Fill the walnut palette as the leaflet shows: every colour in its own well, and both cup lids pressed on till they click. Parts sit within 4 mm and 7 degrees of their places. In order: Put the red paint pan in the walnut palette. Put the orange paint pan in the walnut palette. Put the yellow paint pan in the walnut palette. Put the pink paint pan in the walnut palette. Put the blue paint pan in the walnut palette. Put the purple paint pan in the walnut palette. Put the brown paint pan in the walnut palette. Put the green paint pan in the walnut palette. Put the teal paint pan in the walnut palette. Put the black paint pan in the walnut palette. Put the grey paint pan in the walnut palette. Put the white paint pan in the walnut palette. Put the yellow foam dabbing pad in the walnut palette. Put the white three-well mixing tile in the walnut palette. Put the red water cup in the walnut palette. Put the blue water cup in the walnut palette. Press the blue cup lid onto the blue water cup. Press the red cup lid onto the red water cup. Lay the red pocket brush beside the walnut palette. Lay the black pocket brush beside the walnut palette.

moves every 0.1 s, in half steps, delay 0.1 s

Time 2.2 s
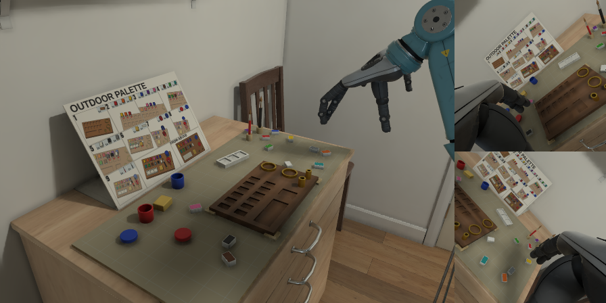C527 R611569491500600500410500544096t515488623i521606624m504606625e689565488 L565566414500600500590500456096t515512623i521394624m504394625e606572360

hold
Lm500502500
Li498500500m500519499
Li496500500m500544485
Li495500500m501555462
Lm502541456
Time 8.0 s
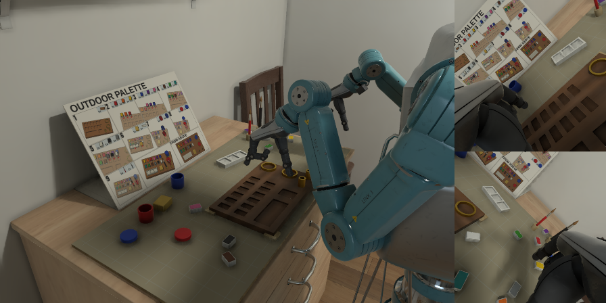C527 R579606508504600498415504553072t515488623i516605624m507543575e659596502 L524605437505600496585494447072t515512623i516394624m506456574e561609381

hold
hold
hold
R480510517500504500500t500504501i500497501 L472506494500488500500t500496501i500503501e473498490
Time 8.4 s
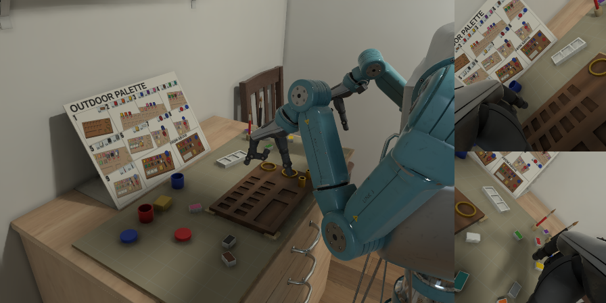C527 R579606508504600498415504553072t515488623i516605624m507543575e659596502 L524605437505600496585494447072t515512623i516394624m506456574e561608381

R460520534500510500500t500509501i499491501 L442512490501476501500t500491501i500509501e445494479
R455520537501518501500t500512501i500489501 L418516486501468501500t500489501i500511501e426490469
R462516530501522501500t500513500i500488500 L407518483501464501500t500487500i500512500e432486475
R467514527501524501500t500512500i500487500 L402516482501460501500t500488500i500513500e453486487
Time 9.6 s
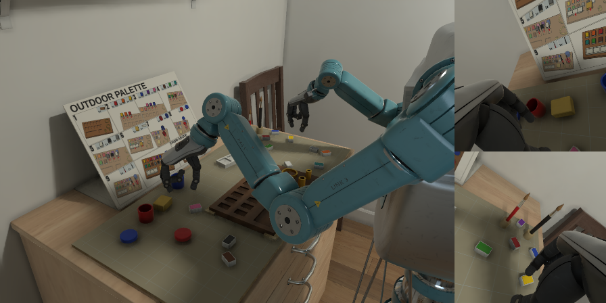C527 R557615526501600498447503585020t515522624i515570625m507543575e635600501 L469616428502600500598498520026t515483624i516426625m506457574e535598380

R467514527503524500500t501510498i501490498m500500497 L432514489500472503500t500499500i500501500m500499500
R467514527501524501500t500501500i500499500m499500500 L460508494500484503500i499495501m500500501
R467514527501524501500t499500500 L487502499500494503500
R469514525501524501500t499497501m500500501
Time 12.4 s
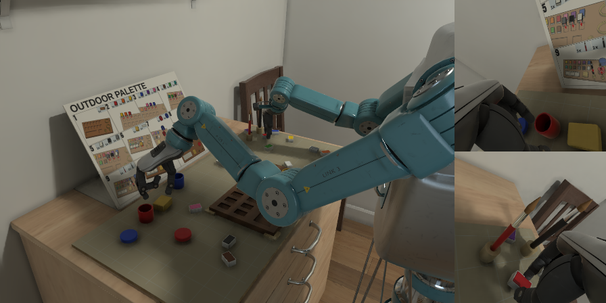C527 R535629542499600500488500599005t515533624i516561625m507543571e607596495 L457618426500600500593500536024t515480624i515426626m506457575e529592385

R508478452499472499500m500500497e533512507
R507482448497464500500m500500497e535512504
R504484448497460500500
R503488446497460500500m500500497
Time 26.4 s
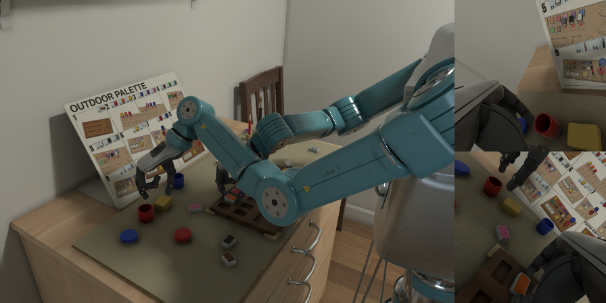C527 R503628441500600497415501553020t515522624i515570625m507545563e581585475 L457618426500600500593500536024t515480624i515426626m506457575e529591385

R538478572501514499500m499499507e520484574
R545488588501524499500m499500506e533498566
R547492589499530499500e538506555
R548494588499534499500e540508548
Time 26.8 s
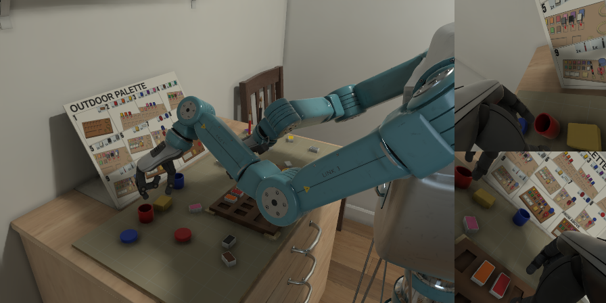C527 R509623455499600498421501561025t515519624i515575625m506543572e585582489 L457618426500600500593500536024t515480624i515426626m506457575e529592385

R547496589500534497500m500500501e540506542
R547498589501534499500e541504541
R547500589501534499500e541504538
R547500589500536497500e541502538
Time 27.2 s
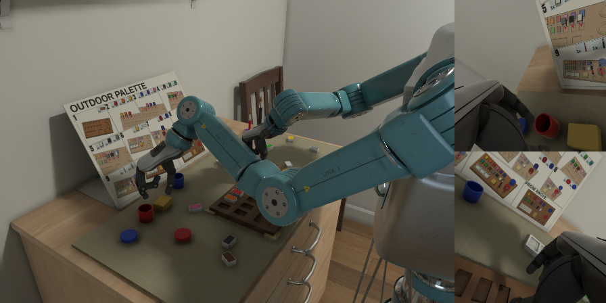C527 R520622473499600497438502579025t515519624i515575625m506543574e594583499 L457618426500600500593500536024t515480624i515426626m506457575e529591385

R547500589500536497500
R548502588501534499500
R548502588501534499500
R547502589501534499500
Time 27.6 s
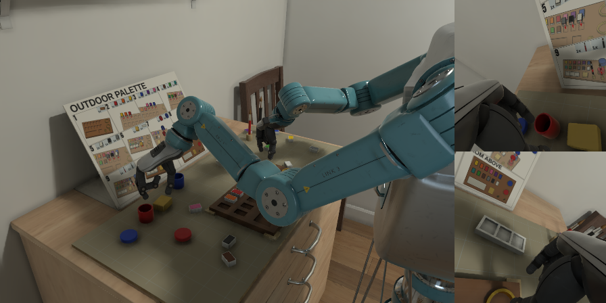C527 R530622492500600497461502592025t515519624i515575625m506543574e603584506 L457618426500600500593500536024t515480624i515426626m506457575e529592385

R547502589500534497500e541490530
R547504589500534497500e540488528
R547506589501534499500e540490525
R547508586501534499500e537492523
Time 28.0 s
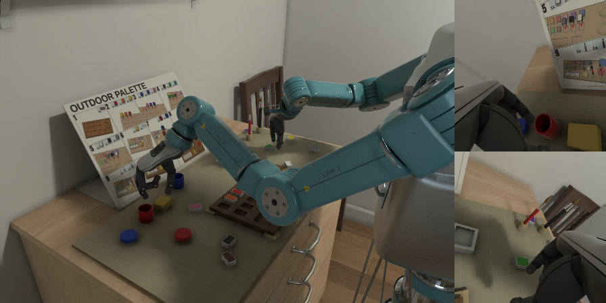C527 R540622511500600497485503599025t515519624i515575625m506543574e612582512 L457618426500600500593500536024t515480624i515426626m506457575e529591385

R547506586500534500500
R547508589500528500500
R547510586501518499500
R541514575501510499500
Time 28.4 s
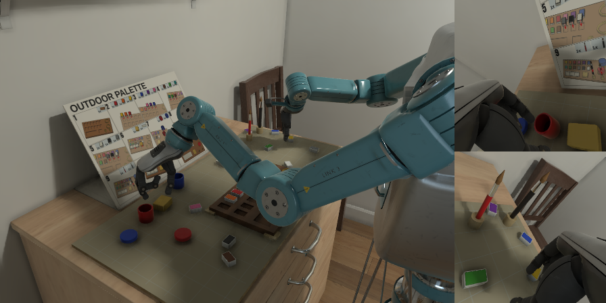C527 R550624530500600497509503600025t515519624i515575625m506543574e621581517 L457618426500600500593500536024t515480624i515426626m506457575e529592385

R531518559
R517512534
hold
R500500500
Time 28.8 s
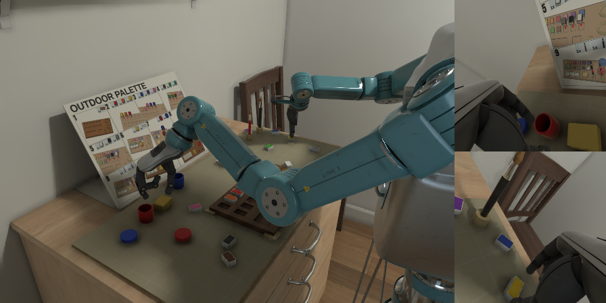C527 R557627543500600498513502599025t515519624i515575625m506543574e627579519 L457618426500600500593500536024t515480624i515426626m506457575e529592385

hold
hold
R500516497501500501500 L492486486
R499528496504500501500t500503500i500497500 L483476472
R499528496t500505500i500495500 L476492465
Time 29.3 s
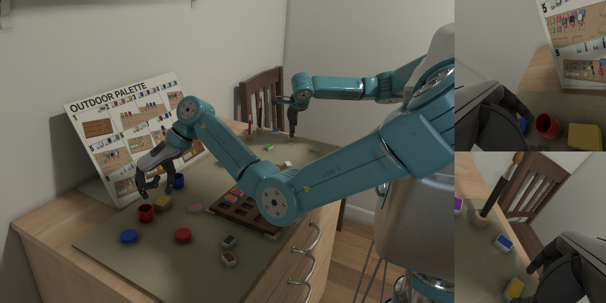C527 R557628543500600498513502599025t515519624i515575625m506543574e627580519 L456617425500600500593500536024t515480624i515426626m506457575e528591384

R499520499 L479516467
Rt500504500i500495500e500496503 L487520479
Rt500504500i500495500
Rt500504500i500495500
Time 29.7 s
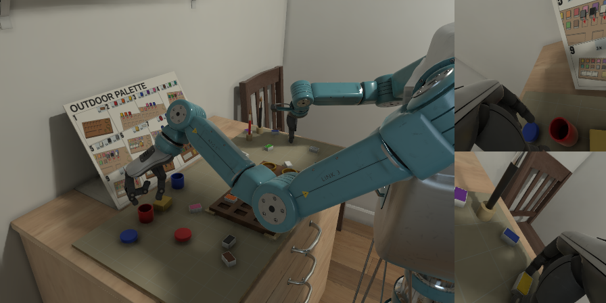C527 R557633542500600500513500599018t515524624i515570625m506543574e627581518 L452618419500600500593499536024t515480624i515426626m506457575e527592381

Rt500504500i500495500
Rt500503499i500496499
R500498500t501510497i502489497m500500498
R497488494t502517495i503483495m500500497
R493478487500498500500t502518495i503483495m500500497
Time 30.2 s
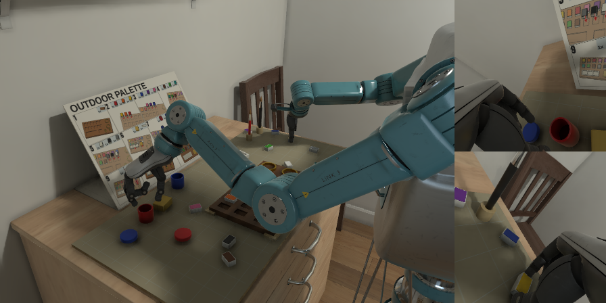C527 R557632542500600500513500599014t515526624i515567625m506543573e627580519 L452618419500600500593500536024t515480624i515426626m506457575e527592380

R486474472500494500500i502482494m500500497
R477474458500488500500t501518495m500500497
R466472435499478501500m500500497
R455474415497472503500t502518495i502483495m500500497
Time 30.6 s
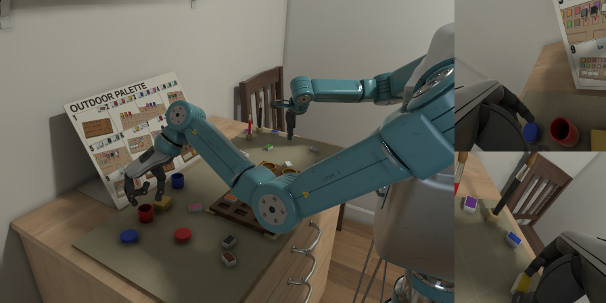C527 R554627536499600500508500600013t515527624i516566625m506543569e625580518 L452618419500600500593500536024t515480624i515426626m506457575e527592380

R450478405497470503500
R449482404499470501500m500500497e456506482
R449486404499470501500e453504479
R446488404497468503500e452506475
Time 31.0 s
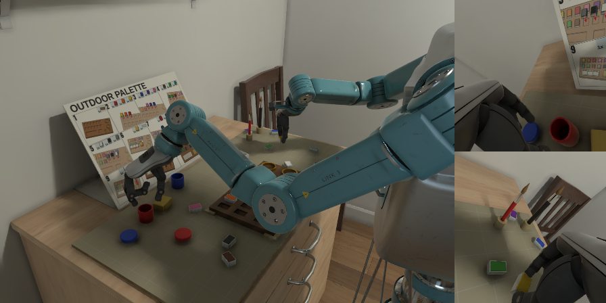C527 R544623518498600498487501599013t515527624i515566625m506543566e618582515 L452618419500600500593500537024t515480624i515426626m506457575e527592380

R448492402497468503500m500501498e452508472
R448492402497470503500e449508469
R448494402496470501500e448506465
R446494404496470501500e450504462
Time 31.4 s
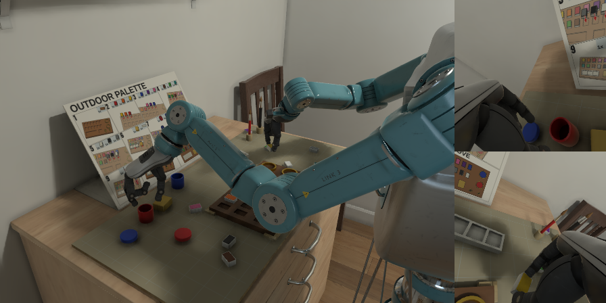C527 R533621497497600496465502594014t515527624i515566625m506544563e607583509 L452618419500600500593500537024t515480624i515426626m506457575e527592380

R448496402496468501500e450500459
R449498404497468503500e452500458
R449498404497470503500e452498455
R448500402496470501500e452496452
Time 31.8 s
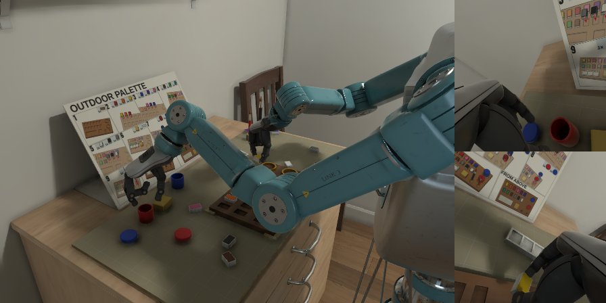C527 R521620476497600493444504583014t515527624i515566625m506544563e596584500 L452618419500600500593500537024t515480624i515426626m506457575e527592380

R448500402496470501500e452492449
R446502404496470501500e455492446
R446504404496468501500e458490443
R448506405496470501500e456478448
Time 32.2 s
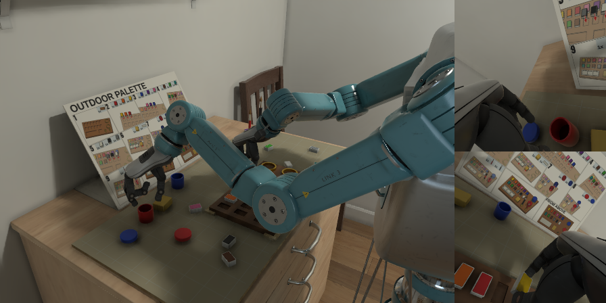C527 R510620455499600490427506568014t515527624i515566625m506544563e585582489 L452618419500600500593500537024t515480624i515426626m506457575e527592380

R453508411496476501500e455464455
R460512424497482503500e459460459
R473524451e473472470
R487534479e487486484
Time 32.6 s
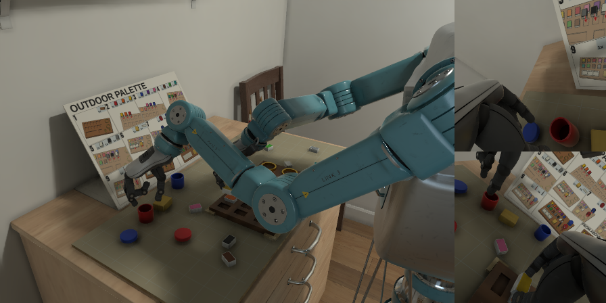C527 R500622436500599488416507554014t515527624i515566625m506544563e575576478 L452618419500600500593500537024t515480624i515426626m506457575e527592380

R496526496e496496496
hold
hold
hold
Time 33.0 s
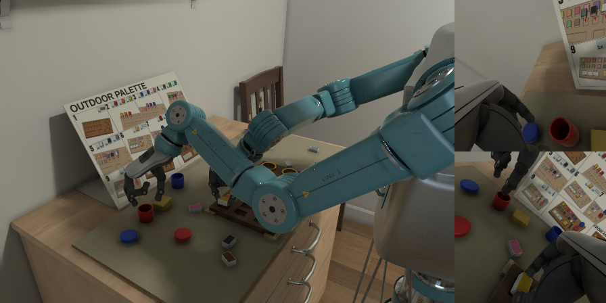C527 R498626433500599488415506553014t515527624i515566625m506544563e574574476 L452618419500600500593500536024t515480624i515426626m506457575e527592380

R500508500
R499516501499498499500
R499514504
R499508507503500500500
R499504501510500501500
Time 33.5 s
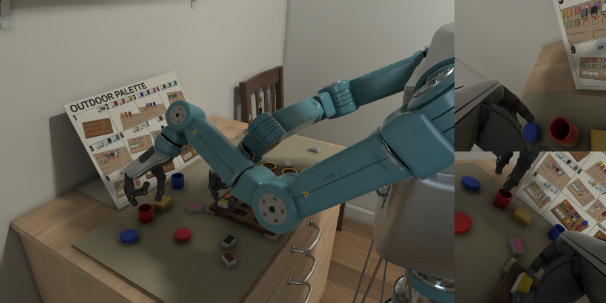C527 R498629434500599487415507552014t515527624i515566625m506544563e574575476 L452618419500600500593500536024t515480624i515426626m506457575e527592380

hold
R500502500
hold
R500502500501500499500
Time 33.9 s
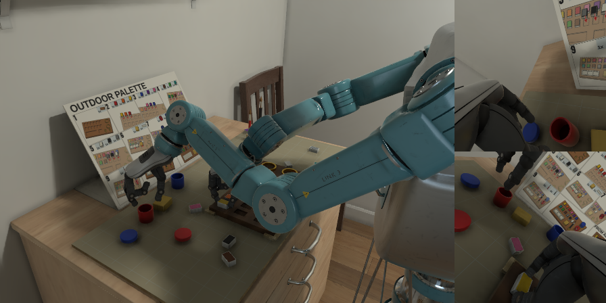C527 R498629434500600492415504552014t515527624i515566625m506544563e574574475 L452618419500600500593500536024t515480624i515426626m506457575e527592380

hold
hold
L486494477
L473488456
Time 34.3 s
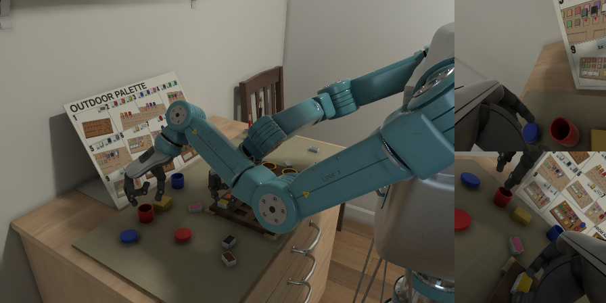C527 R498629434500600492415504552014t515527624i515566625m506544563e573574474 L452618418500600500593500536024t515480624i515426626m506457575e527592380

R500504497508500500500 L470488453e479496467
R501506496517500500500 L475490463e479494467
R500506497 L486494480e487496479
L496498493
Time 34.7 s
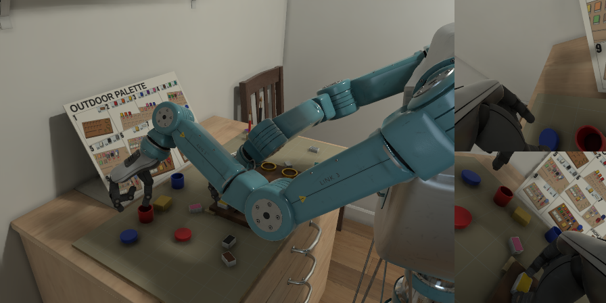C527 R498629434500600499415500552014t515527624i515566625m506544563e573574472 L446615409500600500593500537024t515480624i515426626m506457575e523591375

R500504500501500499500 L500500500
hold
hold
Rt500509498i501491498
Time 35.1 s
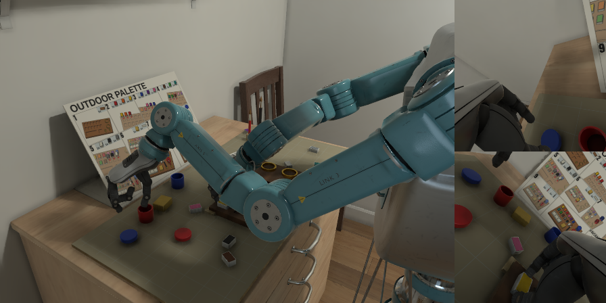C527 R498629434500600501415500553014t515527624i515566625m506544563e572574471 L446615409500600500593500536024t515480624i515426626m506457575e523591374

Rt501500500i500499500
Rt500499500i500501500
Rt500499500i500502500
Rt500499500i500503500
R501502501t500498500i500503500
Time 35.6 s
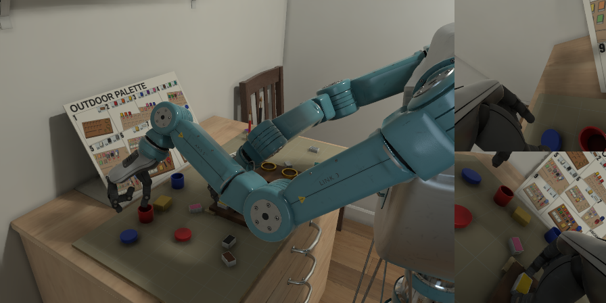C527 R498629434500600500415500553017t515525624i515567625m506544563e572574471 L446615409500600500593500537024t515480624i515426626m506457575e523591374

R507490507t500494500i500507500m500499504
R511476520t500496500i500505500m500499506
R517470551500498500500t500494500i500506500m500499507
R520474582500496500500m500500506e524488583 L504500504
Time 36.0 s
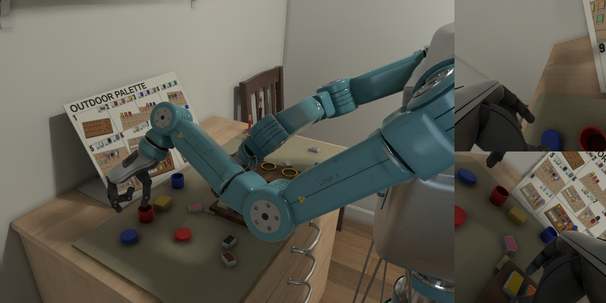C527 R499626437500600500415500552023t515520624i515573625m506543568e573573474 L446615409500600500593500536024t515480624i515426626m506457575e522591374

R516478600500492500500m500500505e530482592 L524500518
R507478603500490500500t500499500 L545502534
R501478606499490499500 L562504545
R501478606499490499500 L569506549
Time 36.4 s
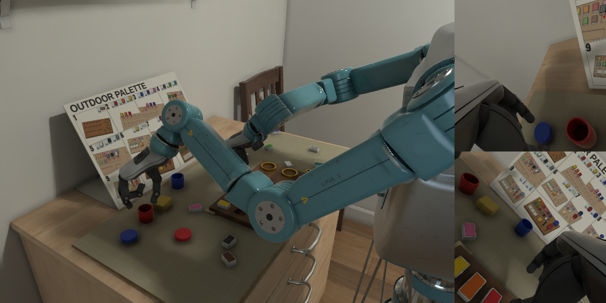C527 R502621458500600501412499547028t515517624i515576625m506543573e579570492 L453615414500600500593500536024t515480624i515426626m506457575e525593375

R506478607500490500500 L572510552
R510476606500490500500e545474565 L569512552
R521476603500490500500e551472565 L569518552
R533476598500490500500m500501501e559476562 L566524549e528512514
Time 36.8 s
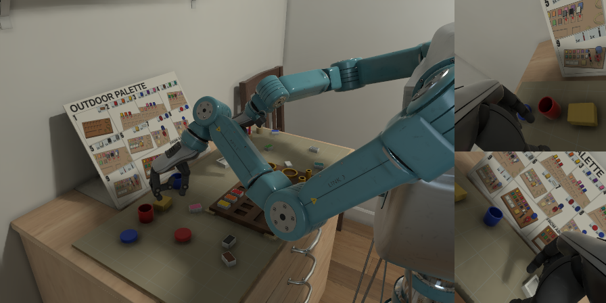C527 R504616480500600500409500541028t515517624i515576625m506543574e588566507 L468618425500600500593500536024t515480624i515426626m506457575e533597380

R552476589500490500500e572480561 L558534541e518510501
R567474578500490500500e582478559 L541540530e516510499
R581474564500490500500 L523530514
R589476552500490500500 L507510504500500500500
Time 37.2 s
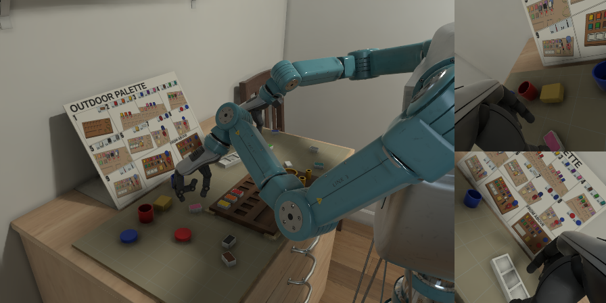C527 R516611498500600500406499534029t515517624i515576625m506544574e603561520 L478625433500600500593500536024t515480624i515426626m506457575e538599382

R598478541499490499500
R602480531500490497500 L500500500
R602480528500490497500
R603480527499490499500
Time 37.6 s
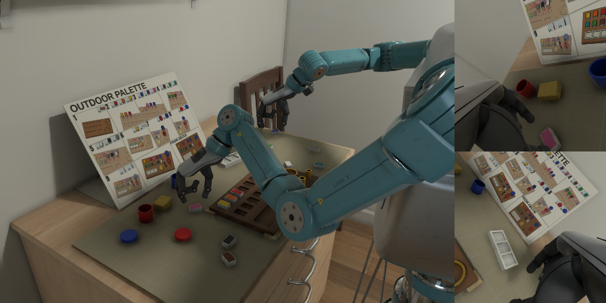C527 R537606506499600501403499526029t515517624i515576625m506544574e625557529 L479625433500600500593500537024t515480624i515426626m506457575e539600382

R602480531499492499500
R598478535
R581480538499498499500
R559484537
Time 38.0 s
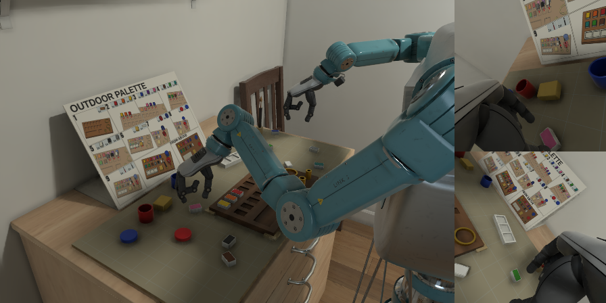C527 R558601513499600501402499522029t515517624i515576625m506544574e649550530 L479625433500600500593500537024t515480624i515426626m506457575e539600382

R531492525
R510498510
hold
hold
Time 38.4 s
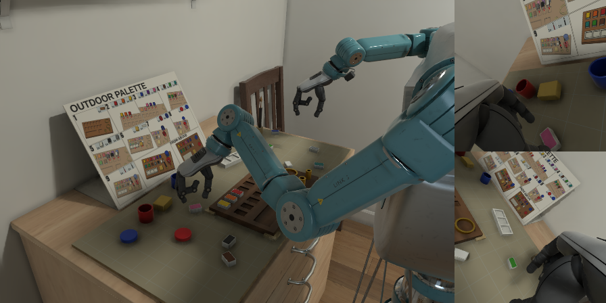C527 R563600517500600500402500521029t515517624i515576625m506544574e658546529 L479625433500600500593500537024t515480624i515426626m506457575e539600382

R489514523501512499500t500505500i500495500 L500522503
R479528544501524499500 L500542503t500497500i500504500
R476532547500534500500t500505500 L500540503t500495500i500506500
R480526540500538500500t500504500i500496500e472508506 L500524500t500495500i500506500
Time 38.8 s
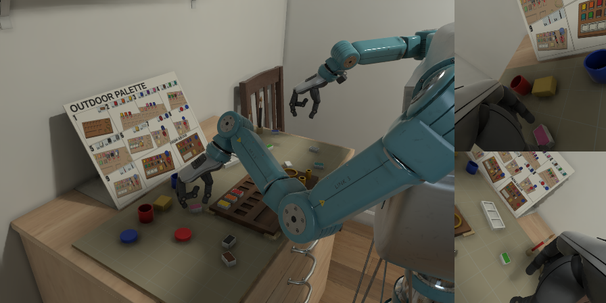C527 R561603523501600500405500532023t515521624i515573625m506544574e656548529 L479631433500600500593500537022t515479624i515428626m506457575e540600382

R483522537500538500500t500499500i500499500e470508504 L500508500t500496500i500507499
R482520535501538501500t500505499i501495499m500500499 Lt500496500i500507499
R482522535501540501500t500501500i500499500m500499500 Lt500501500i500501500
R482522535501540501500t500504500i500497500 L501498501t500494499i501506499m500500499
